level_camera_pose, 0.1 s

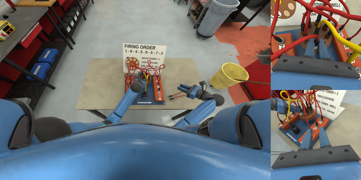R 349 610 339, -61 44 66, 73 0 68, 23. L 67 698 461, 29 63 72, 93 0 -38, 14. Base. Head 0 63. Camera 832, 0 89 46, 100 0 0
R587653335439544566573500568023 L517675365529563572593500462014 B500500500 E500500

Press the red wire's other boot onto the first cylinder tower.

R588653335439545566573500568023 L517675366529564571592500462000
